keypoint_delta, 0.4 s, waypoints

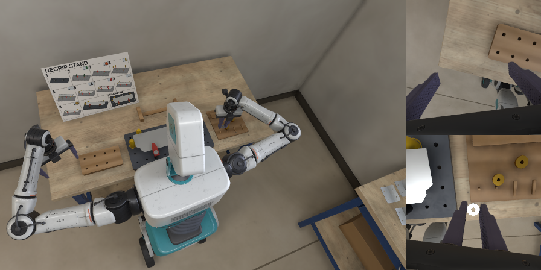R 293 1221 747, 1 100 0, 99 -1 16, 23. L -444 1159 446, 0 100 1, 71 0 70, 128. Base. Camera 1328, 13 87 48, 99 -15 0

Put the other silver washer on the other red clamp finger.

R378501435502500500493500499 L500501500 B500500500
